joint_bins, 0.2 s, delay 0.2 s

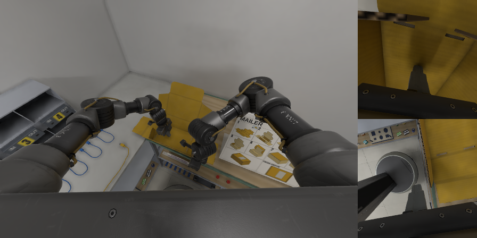R joints 77 8 -117 127 -70 -31 140, 301 -81 108, 4 9 -100, 91 -41 0, 0. L joints 66 10 -99 66 -61 -3 28, 509 60 26, -10 -23 -97, 91 -41 0, 0. Torso joints 867. Base. Head -1 54. Camera 120 -1 753, 58 -1 -81, -2 -100 0

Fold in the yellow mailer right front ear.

121 131 127 118 134 124 114 1 128 128 128 128 128 128 128 0 128 128 128 128 128 128
